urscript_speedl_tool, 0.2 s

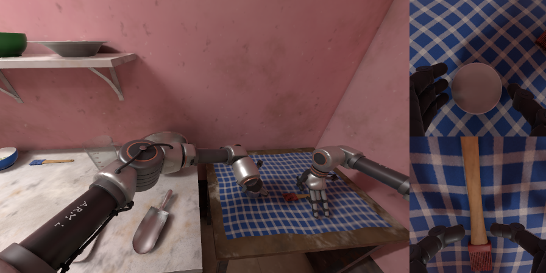R 464 603 419, 0 100 0, 8 0 -100, 30, tips 0 -25 129, 23 103 129, 0 23 131, -23 103 129. L 229 574 437, 38 85 37, 70 0 -71, 80, tips 0 50 145, 23 -48 147, 0 -48 147, -23 -48 147. Base. Head -5 34. Camera 621, 0 55 83, 100 0 0

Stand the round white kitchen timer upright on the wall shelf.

speedl(in_tool([0.000, -0.002, 0.001, 0.00, 0.00, 0.00]), a=5) # right
rq_move(195) # right
set_thumb([0.000, 0.000, 0.000]) # right
set_index([0.000, 0.000, 0.000]) # right
set_middle([0.000, 0.000, 0.000]) # right
set_ring([0.000, 0.000, 0.000]) # right
speedl(in_tool([0.001, 0.000, 0.002, 0.00, 0.00, 0.00]), a=5) # left
rq_move(93) # left
set_thumb([0.000, 0.000, 0.000]) # left
set_index([0.000, 0.000, 0.000]) # left
set_middle([0.000, 0.000, 0.000]) # left
set_ring([0.000, 0.000, 0.000]) # left
set_base([0.000, 0.000, 0.00])
set_head([0.00, 0.00])
